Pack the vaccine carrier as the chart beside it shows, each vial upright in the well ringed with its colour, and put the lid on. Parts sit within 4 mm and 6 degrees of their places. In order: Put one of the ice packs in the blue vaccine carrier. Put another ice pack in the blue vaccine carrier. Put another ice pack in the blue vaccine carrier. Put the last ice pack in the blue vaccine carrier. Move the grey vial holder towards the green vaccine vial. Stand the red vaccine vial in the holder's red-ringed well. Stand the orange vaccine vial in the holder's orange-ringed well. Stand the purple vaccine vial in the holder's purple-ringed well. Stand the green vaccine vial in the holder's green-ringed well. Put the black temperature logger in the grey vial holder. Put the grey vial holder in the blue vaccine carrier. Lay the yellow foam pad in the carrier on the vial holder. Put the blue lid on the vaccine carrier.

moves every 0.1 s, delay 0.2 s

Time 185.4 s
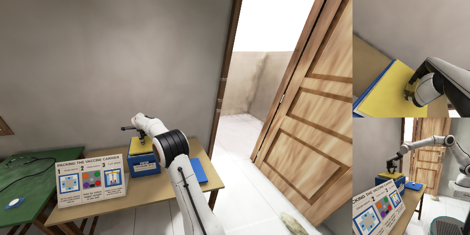C528 R435655437499600500481500598011t521543676i522587678m509564589r486560580l469560572e498567319

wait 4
R501501500500501500500
R500504500
R500506500
R501507499
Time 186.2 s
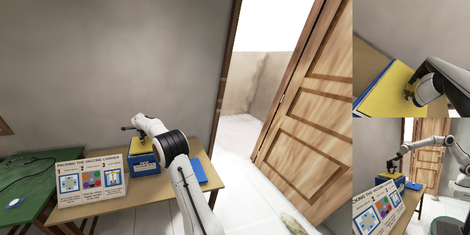C528 R435657438499600500482500598011t521543676i522587678m509564589r486560580l469560572e498568320

R502507499
R501508499
R501508500
R501509499
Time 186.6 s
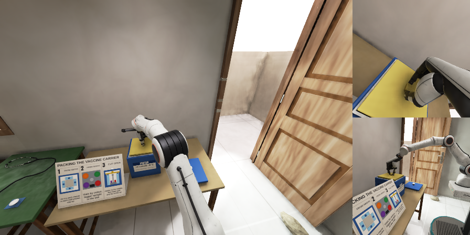C528 R435661438499600500482500598011t521543676i522587678m509564589r486560580l469560572e498569320

R501512499
R501515499
R501514499
R501508499
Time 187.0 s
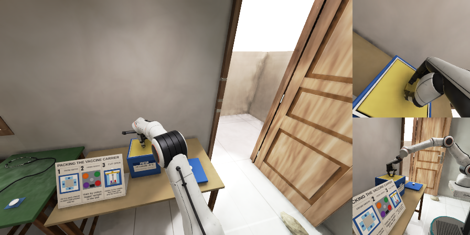C528 R435666438499600500482500598011t521543676i522587678m509564589r486560580l469560572e497570321

R501502500
hold
hold
hold
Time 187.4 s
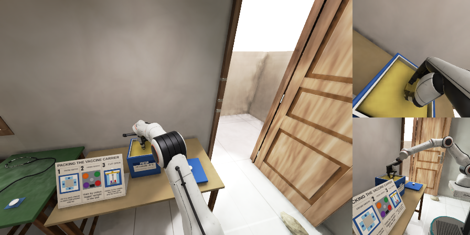C528 R435669438499600500482500598011t521543676i522587678m509564589r486560580l469560572e497571322

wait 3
Rt501508498i501493498
R501498499t500499500i500499500
Ri500501500
Rt500498500i500501500
Rt500499500i500502500
Rt500498500i499503500
Rt500493500i499508500m500497504r500499502l501497503
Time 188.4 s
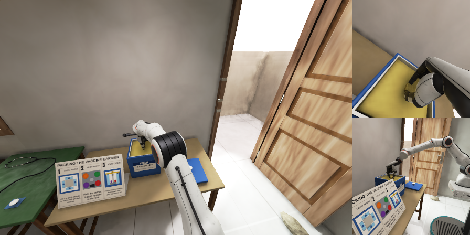C528 R435668438499600500482500598014t521541677i522589678m509564589r486560580l469560572e497571322

Rt500494500m500499505r500497509l500498504
Rt500497500m499498511l501497508
Rr500499505l500500505
R502497499t501500500i500501500m500500505r500500503l501499503
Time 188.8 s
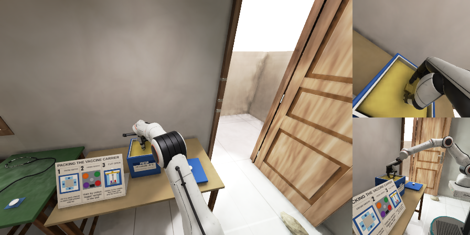C528 R435668438499600500482500598023t521535677i521597678m509562595r486557587l469557577e497571322

R502488499t500494500i500506500m500500503r500500503l500500502
R502478499t500491500i500508500m500500503l500500502
R505468498501499500500t500492500m500500503r500500503l500500502
R512464497500498500500m500500503r500500503l501500502
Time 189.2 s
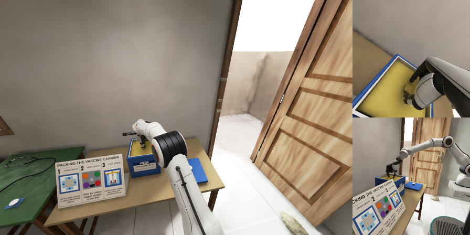C528 R435662437499600500482500598032t521529677i521605679m509561602r486557591l469557581e497569321

R527467494500495500500m500501503l501500502
R541479491500493500500l501500502
R549492489499491500500l500499501
R552501488499491500500m500500501l500499501
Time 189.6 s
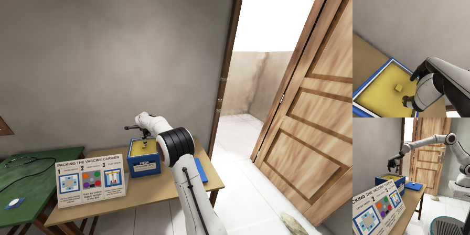C528 R448651435499600501474499596036t521527677i521607679m509562605r486557594l470556584e505561315

R551507488499491500500
R549508488499491500500
R546508489499492500500
R543508490499493500500
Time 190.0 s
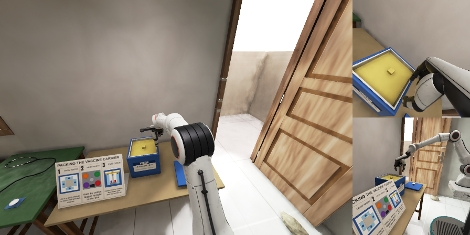C528 R467653430499600501462499592036t521527677i521607679m509562606r486557594l469555584e516553309

R542508490499493500500
R542507490499492500500
R544507490499492500500
R546508490499492500500
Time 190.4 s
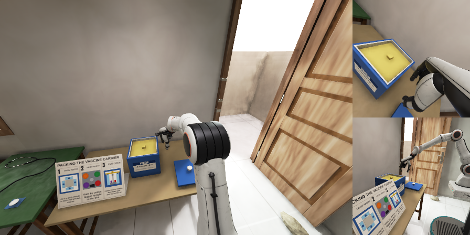C528 R485657426499600501452499587036t521527677i521607679m509562606r486557594l469555584e523551306

R548509489499491500500
R549509488500491500500
R550511488500491500500
R550513488499491499500
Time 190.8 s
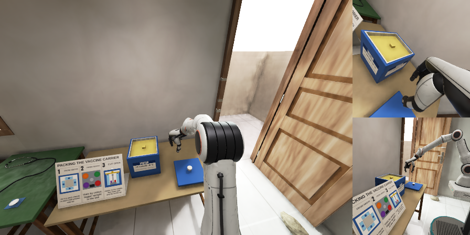C528 R505661422499600501441498580036t521527677i521607679m509562606r486557594l469555584e531550305

R546520489499491499500
R542527490499492499500
R534537492499494500500
R524544494499496500500
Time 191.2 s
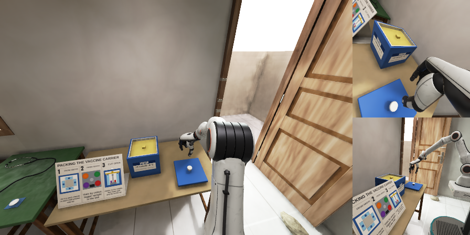C528 R527671417499600501430499571036t521527677i521607679m509562606r486557594l469555584e538552309

R514549495499497499500
R506549497
R502544498
R501535499
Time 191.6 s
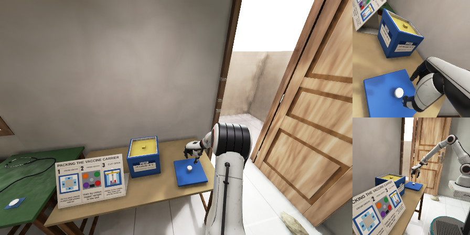C528 R533690416499600500427499568036t521527677i521607679m509562606r486557594l469555584e543560320

R500524499l501500500
R500516499
R500507499
R500502499
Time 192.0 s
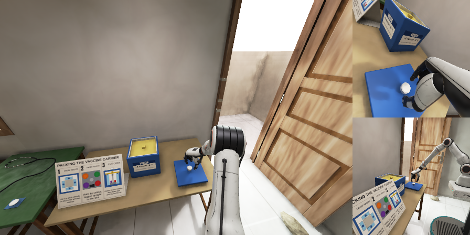C528 R533702416499600500427500568036t521527677i521607679m509562606r486557594l470555584e545566325

hold
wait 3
R499499499
R498499499
hold
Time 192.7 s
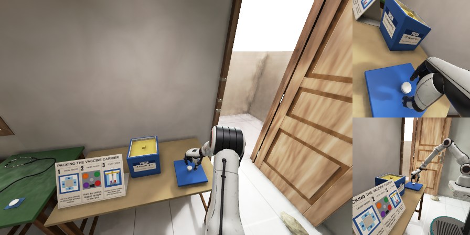C528 R533703416500600500427500569036t521527677i521607679m509562606r486557594l470555584e545566326

hold
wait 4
R498507502
R496515504t500503500i500495499
R496517503t500505500i500493499
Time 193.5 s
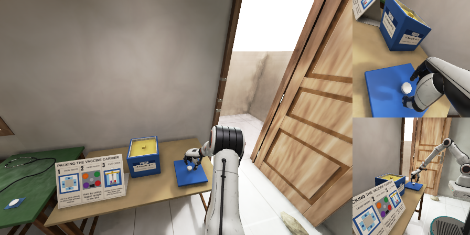C528 R532703416500600500427499569036t521527677i521607679m509562606r486557594l470555584e544567327

R498512500t500505500
R500505499t500505500i500496500
Rt500504500i500496500
Rt500504500i500496500
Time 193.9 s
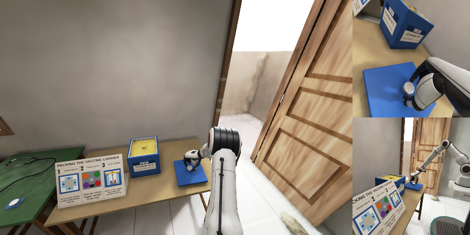C528 R531710417500600500427500569028t521532677i521600678m509562606r486557594l470555584e545570330

Rt500504500i500496500
Rt500504500i500496500
Rt500504500i500496500
Rt500504499i500496499
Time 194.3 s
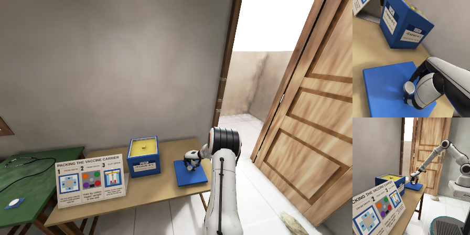C528 R531710417500600500427500569021t522537677i522597678m509562606r486557594l470555584e545570330

Rt501515496i502485496m500500496r500500497l500500498
Rt502526492i503475492m500499495r500500496l501500496
Rt502529491i504472491r500500496
Rt502529491i504472491m500500495r500500496l501501496
Rm500500495r500500496l501501496
R500497500r500500496
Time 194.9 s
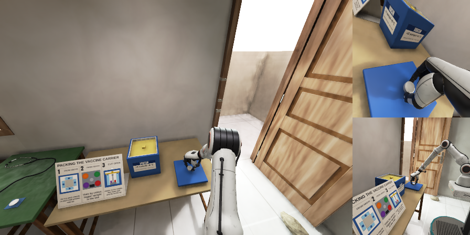C528 R531710417500600500427500569017t521539676i521595677m509561601r486557590l470556581e545570330

R500489500m500500496r500501496l500501497
R500478499m500500496r499501496l500501497
R500466499
R499458499m500501496r499501496l500501497
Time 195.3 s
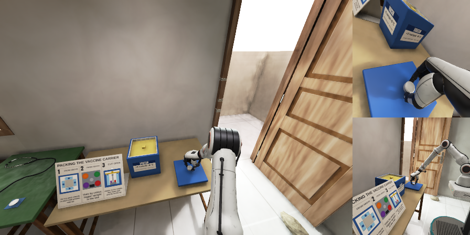C528 R531708417499600500427499569018t521539676i521595677m509561595r486557585l470557576e544568327

R499451499
R500447499
R500445500m500502498r500502499l500501499
R499444500
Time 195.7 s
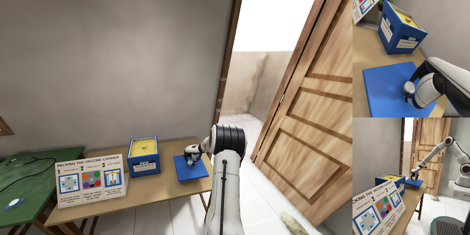C528 R531689417500600501427499569018t521539676i521595677m509562591r486558581l469558573e542559318

R497446500
R493446500r500502499
R484449502
R475454505
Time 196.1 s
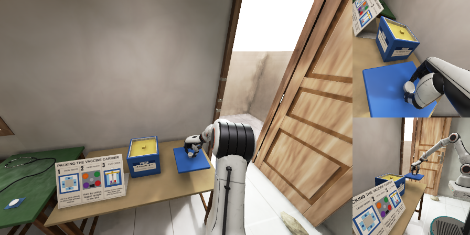C528 R530666417500600501427499569019t521539676i521595677m509564589r486560580l469559572e540552308

R465463507
R457471508
R452479509500499500500
R450485509
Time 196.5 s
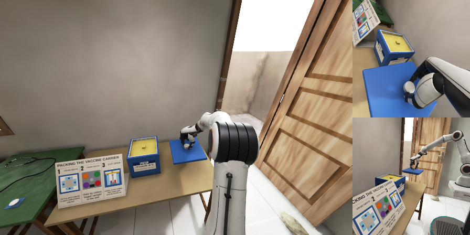C528 R518648420500600500427500569019t521539676i521595677m509564589r486561580l469559572e534549304

R450489509500499501500
R449489509
R450488510
R449489509
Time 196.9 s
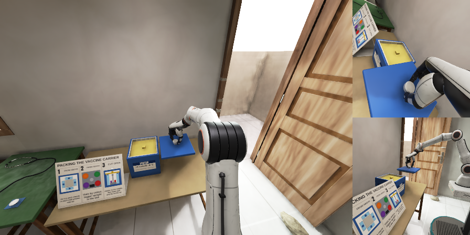C528 R496643424500600499426501568019t521539676i521595677m509564589r486561580l469559572e528551307

R449489510
R449489510501499501500
R450488510
R450489510
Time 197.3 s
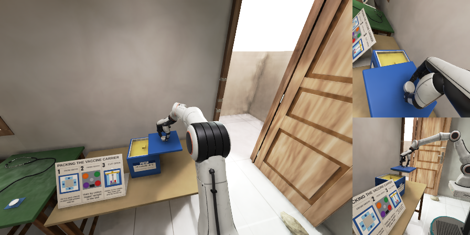C528 R471638429500600499426501567019t521539676i521595677m509564589r486561580l469559572e521555312

R450491509
R450494509502499501500
R452503509
R457513509
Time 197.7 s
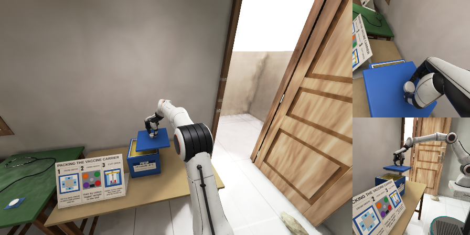C528 R451635433500600499426501567019t521539676i521595677m509564589r486561580l469559572e511562319

R472524506
R488528502
R499524501
R502516500501500501500
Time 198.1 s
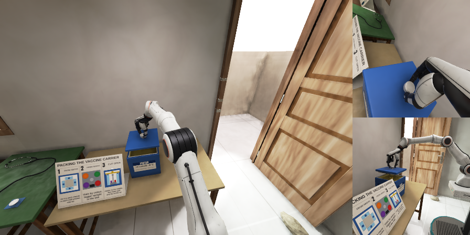C528 R435643437500600499425501566019t521539676i521595677m509564589r486561580l469559572e505569324

R502507500
R502501499
hold
hold
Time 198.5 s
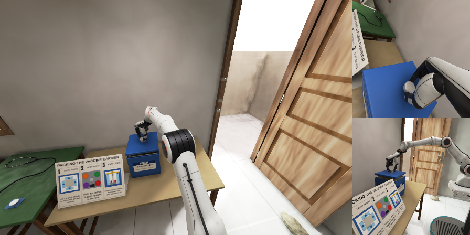C528 R435649437499600500425500566019t521539676i521595677m509564589r486561580l469559572e505570325

hold
hold
hold
R502498499
hold
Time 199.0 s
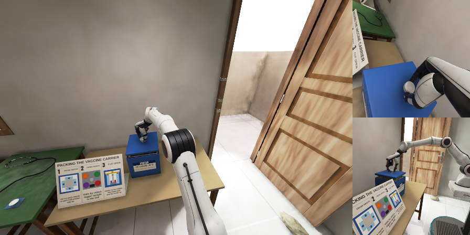C528 R435649437499600500425499566019t521539676i521595677m509564589r486561580l469559572e505570325

hold
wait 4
R502500499
R502503498500501500500
R501505498
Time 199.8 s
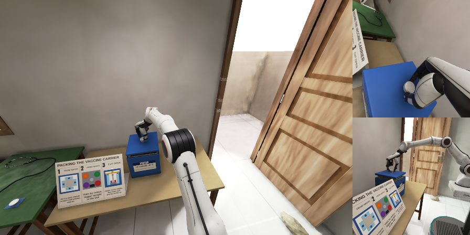C528 R435649437499600500425499566019t521539676i521595677m509564589r486561580l469559572e505570325

R500505499
R501506499
R502507499
R502508499t504528492
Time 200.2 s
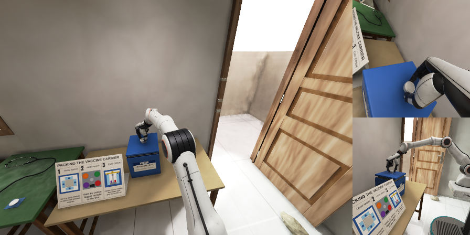C528 R435652437499600500426500567019t521539676i521595677m509564589r486561580l469559572e505570325

R501508500
R501506499
hold
hold
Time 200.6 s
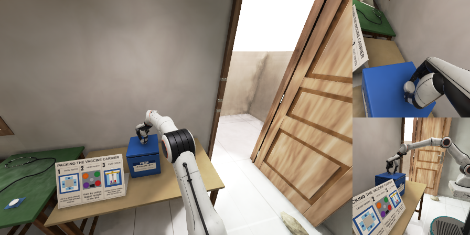C528 R435656437500600500426500567019t521539676i521595678m509564589r486561580l469559572e504571326

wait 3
Rt502514497i502485497
R501499499t501500500i500499500
Rt500499500i500501500
Rt500499500i500501500
Rt500499500i500502500
Rt500498500i500502500
Rt500491500i500508500m500498506r500497504l501498504
Rt500492500m500497510r500496505l500498504
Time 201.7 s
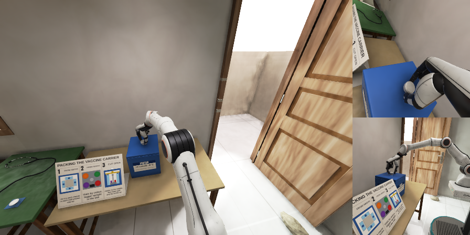C528 R435656437499600500426500567024t521536676i521598678m509564589r486561580l469559572e504571326

R501498499i500504500m500497511r500497509l501497508
Rt500499500m499500509r500499505l500499505
R501497499m499501506r500500504l501500505
R501490499m499501504r500500503l500500502
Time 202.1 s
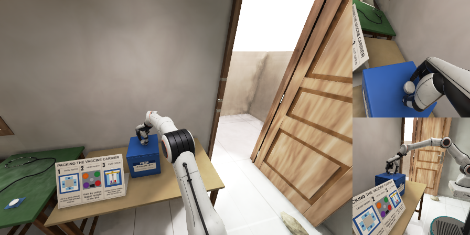C528 R435656437499600500426500567033t521529676i521605678m509561600r486557587l469556578e504571326

R501481498l501500502
R503472495m500500502r500500503l500500502
R506467490r500500503
R510463483r500500503l500499502
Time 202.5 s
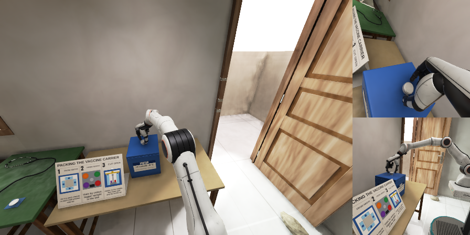C528 R435651436499600500426499567033t521529677i521605678m508562604r486557591l469556582e505568324

R514464477l501499501
R515469475l501499501
R513475477
R510482481
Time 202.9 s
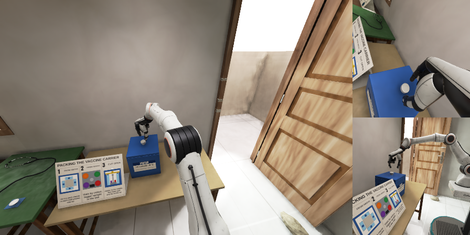C528 R440634427499600501426498567032t521529677i521605678m509562605r486557594l470555584e510558314

R508487486
R506493492
hold
hold
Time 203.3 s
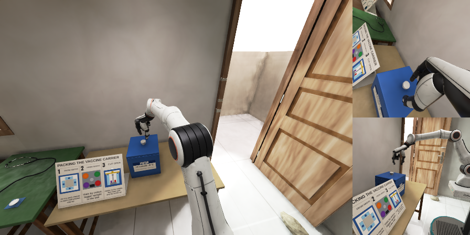C528 R443629422499600501426499567032t521529677i521605678m509562605r486557594l470555584e512554308

hold
hold
hold
hold
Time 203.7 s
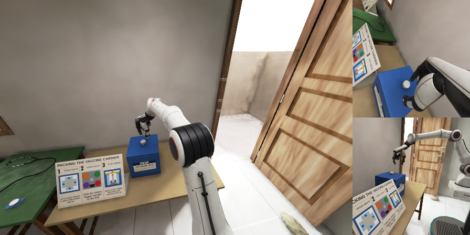C528 R444629421499600500426500567032t521529677i521605678m509562605r486557594l470555584e512554308

hold
hold
hold
hold
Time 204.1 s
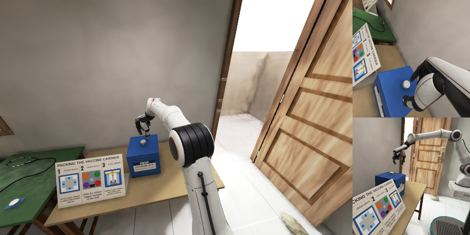C528 R444629421500600500426500567032t521529677i521605678m509562605r486557594l470555584e512554308

hold
hold
hold
hold
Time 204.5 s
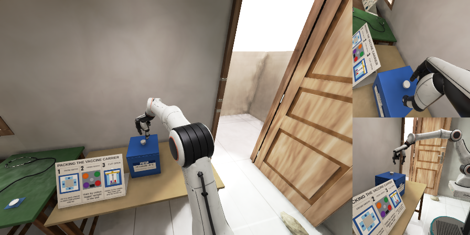C528 R444629421499600500426500567032t521529677i521605678m509562605r486557594l470555584e512554308

done
